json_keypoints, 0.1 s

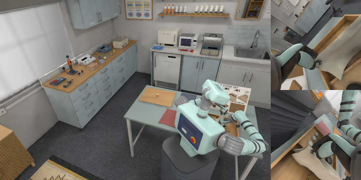R 385 63 129, 0 0 -100, -64 77 0, 0, tips 15 36 103, 18 49 106, 3 47 106. L 537 186 124, -1 0 -100, -64 77 0, 1, tips 15 -32 103, 18 -47 105, 6 -44 104. Base. Camera -678 -565 1296, 31 76 -57, 91 -42 -6
{"right": {"points": [385.0, 62.9, 248.7, 391.3, 55.6, 128.6, 378.4, 71.1, 128.7], "thumb": [15.0, 35.5, 102.6], "index": [17.9, 49.2, 105.7], "middle": [2.9, 47.4, 106.2]}, "left": {"points": [538.0, 186.2, 244.0, 530.6, 193.8, 124.0, 544.0, 177.7, 124.0], "thumb": [14.8, -32.1, 103.4], "index": [18.2, -46.8, 105.5], "middle": [5.6, -44.4, 104.0]}, "base": [0.0, 0.0, 0.000]}

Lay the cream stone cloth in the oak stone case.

{"right": {"points": [400.2, 43.2, 221.5, 406.8, 35.6, 101.5, 394.0, 51.0, 101.5], "thumb": [17.9, 65.1, 84.4], "index": [16.5, 23.5, 92.3], "middle": [4.1, 32.8, 98.1]}, "left": {"points": [552.1, 167.2, 218.3, 546.0, 174.6, 98.2, 558.8, 159.2, 98.3], "thumb": [18.1, -65.2, 84.0], "index": [15.8, -21.7, 91.5], "middle": [4.3, -34.1, 98.0]}, "base": [0.0, -0.1, 0.000]}
